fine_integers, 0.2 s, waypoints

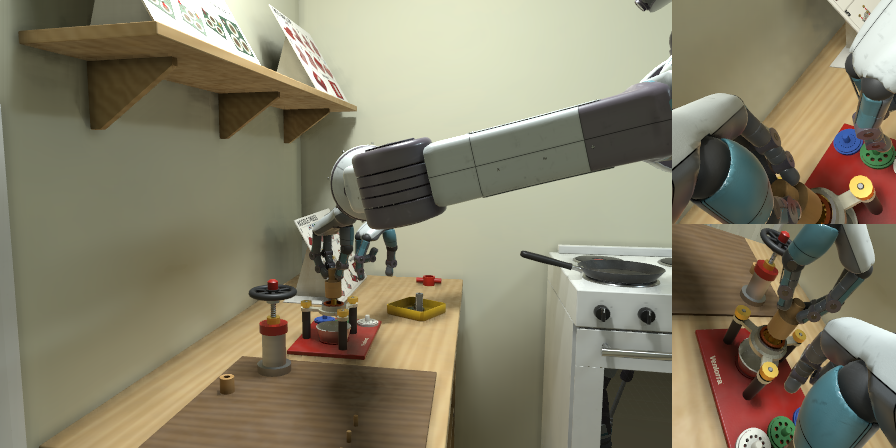R 718 -280 159, 0 0 -100, 61 79 0, 45, tips 21 13 153, 22 103 155, 9 54 92. L 776 -132 186, 0 0 -100, -94 35 0, 12, tips 21 -41 153, 33 -73 155, 9 -75 155. Base. Camera 282 1089 457, 37 -92 -12, -93 -37 -1
71756,-27957,15903,-10062,-29739,-20,4471,2144,1320,15341,2160,10276,15468,884,5385,9237,77567,-13201,18623,17833,-25833,39,1189,2137,-4137,15346,3350,-7275,15452,922,-7457,15474,0,0,0

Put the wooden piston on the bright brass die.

71756,-27951,15915,-10062,-29740,-21,4488,2145,1255,15339,2162,10299,15468,875,5391,9289,77568,-13201,18423,17837,-25836,42,0,2141,-5010,15119,3270,-6988,15398,902,-6872,15253,5,13,-1
